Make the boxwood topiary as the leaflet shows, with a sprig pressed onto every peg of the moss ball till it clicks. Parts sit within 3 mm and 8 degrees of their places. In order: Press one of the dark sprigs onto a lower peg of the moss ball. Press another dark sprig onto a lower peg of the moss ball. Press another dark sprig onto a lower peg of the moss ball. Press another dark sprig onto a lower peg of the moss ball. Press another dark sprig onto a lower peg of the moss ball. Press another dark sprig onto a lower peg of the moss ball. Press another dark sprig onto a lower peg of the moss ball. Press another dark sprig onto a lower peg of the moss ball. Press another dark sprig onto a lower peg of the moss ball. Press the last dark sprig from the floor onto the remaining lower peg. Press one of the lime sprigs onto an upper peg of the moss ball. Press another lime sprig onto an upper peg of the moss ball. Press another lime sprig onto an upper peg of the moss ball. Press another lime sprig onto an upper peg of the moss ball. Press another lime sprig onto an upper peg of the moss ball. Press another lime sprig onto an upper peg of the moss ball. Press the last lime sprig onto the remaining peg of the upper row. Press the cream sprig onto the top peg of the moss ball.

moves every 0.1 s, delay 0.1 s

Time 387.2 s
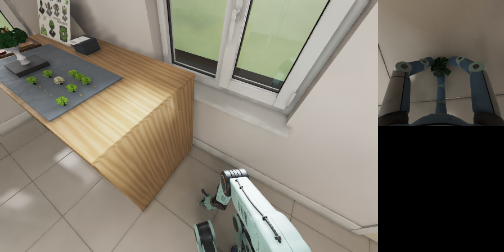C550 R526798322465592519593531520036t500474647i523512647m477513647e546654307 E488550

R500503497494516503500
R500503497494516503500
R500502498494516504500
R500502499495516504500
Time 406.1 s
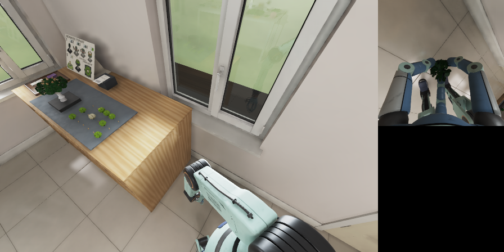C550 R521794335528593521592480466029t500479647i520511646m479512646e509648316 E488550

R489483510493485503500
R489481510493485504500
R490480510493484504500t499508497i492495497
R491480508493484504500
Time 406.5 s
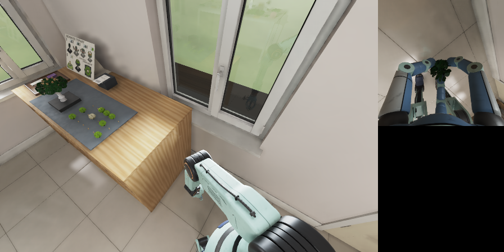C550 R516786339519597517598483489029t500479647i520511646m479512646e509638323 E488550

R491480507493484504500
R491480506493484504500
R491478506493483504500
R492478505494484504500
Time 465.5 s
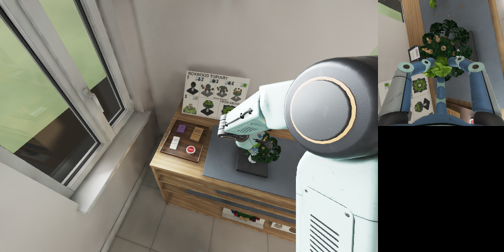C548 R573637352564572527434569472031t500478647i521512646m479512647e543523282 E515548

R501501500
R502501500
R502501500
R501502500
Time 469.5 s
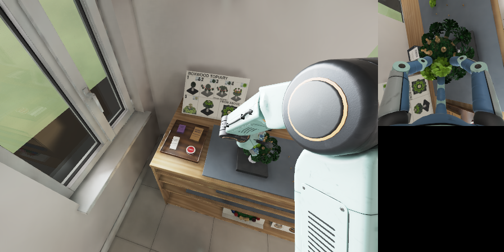C548 R573638352564572527434569472042t500471646i525515646m474515647e544524283 E515548

R490488495
R488485494
R489484495
R492487496
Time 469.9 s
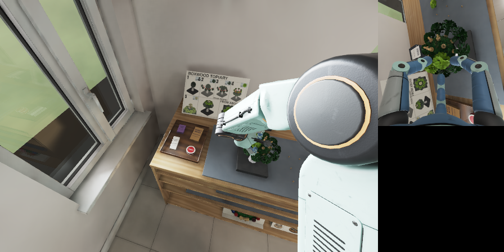C548 R569632350564572527434569472043t500471646i525515646m474515647e542521278 E515548

hold
hold
hold
hold
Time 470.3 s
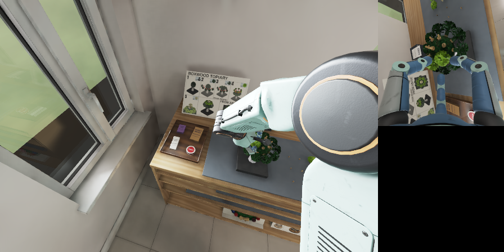C548 R568631350564572527434569472043t500471646i525515646m474515647e542520277 E515548

R506486494498503500500
R515473489495507501500
R527474486493511503500
R539482485492514504500
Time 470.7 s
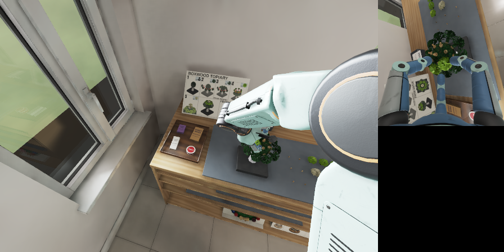C548 R575622345564575516430566474043t500471646i525515646m474515647e546516273 E515548

R545490485492515505500
R546495485493515506500
R548499485493515507500
R548502486494514507500t500499500i501500500
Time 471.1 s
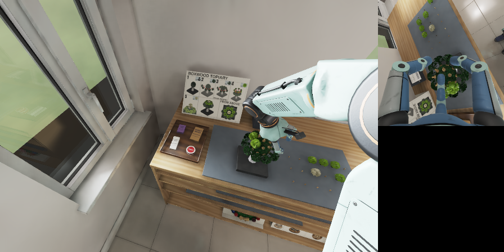C548 R594620338558581494419557484043t500471646i525515646m474515647e555517273 E515548

R548504486495515508500
R546507486496514508500
R548509486497514508500
R549511487498513508500i501501500
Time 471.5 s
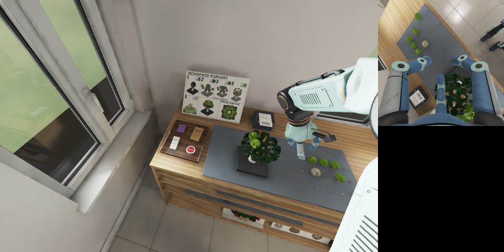C548 R615623331544587478411545499044t500470646i526515646m474515647e567520276 E515548

R547512487499512509500
R548513487500512509500
R547514488502511508500
R547515488502511507500t500499500m499500499
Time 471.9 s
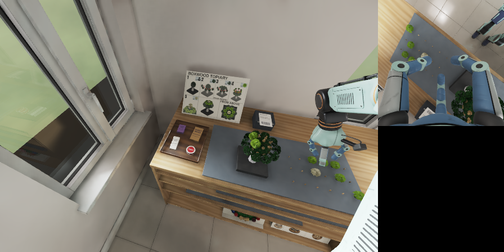C548 R635629326527592471407533516045t500470646i527515646m474515647e581527279 E515548

R545516487503510507500
R544518487504509507500
R545519487505508506500
R546519487505508506500t500499500i501501500m499501500
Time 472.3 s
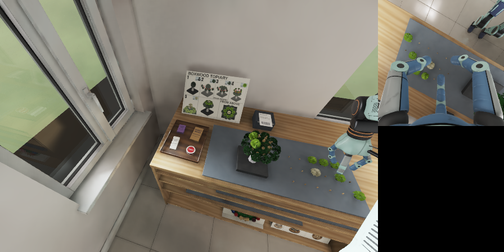C548 R654636321513595473407521531046t500469646i527515646m473515646e596536279 E515548

R546520488506507505500
R544522489507506504500
R543523489507506503500
R543524488507505503500
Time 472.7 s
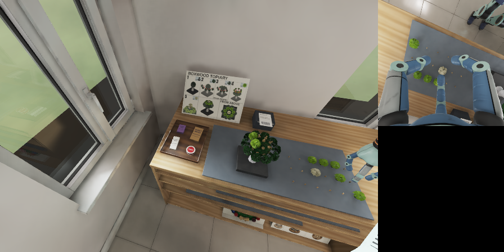C548 R673646316503598481410511541048t500468646i528516647m472516646e611547277 E515548

R541525488507504502500
R540527488508504501500t500499500i501500500m499500500
R538529490508504500500
R536532491508503500500
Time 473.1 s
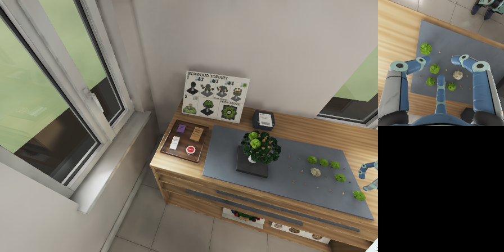C548 R690657311499600492412503548049t500467646i528516647m472516646e623562273 E515548

R530534493506502499500
R523532495505501498500
R513527497
R506520499502501499500
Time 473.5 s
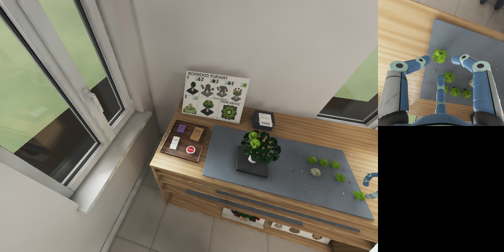C548 R700671309500600499413500550050t500467646i529516647m472516646e630576270 E515548

R502511500
hold
hold
R498507503
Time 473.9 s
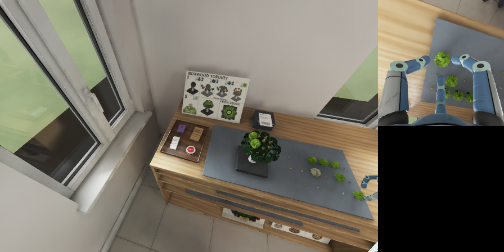C548 R701673309500600500414500550050t500467646i529516647m472516646e631578270 E515548

R498514506
R499518505
R499518501
R500515500
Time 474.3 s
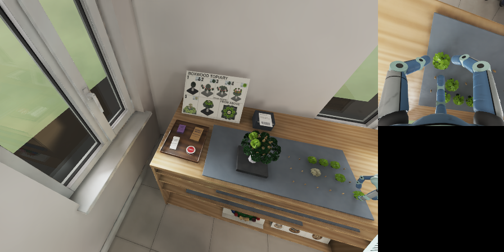C548 R700680310500600500414500550050t500467646i529516647m472516646e631583271 E515548

R500513500
R500510500
R500507500
hold
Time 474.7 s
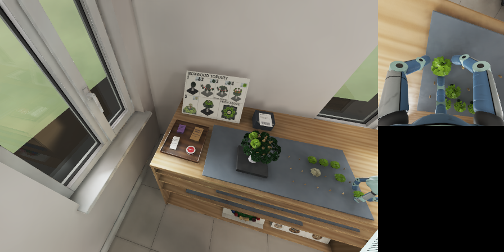C548 R700685310500600500414500550050t500467646i529516647m472516646e631587271 E515548

R500501500
Rt500505500i496498500m504498500
hold
Rt500505500i496498500m504498500
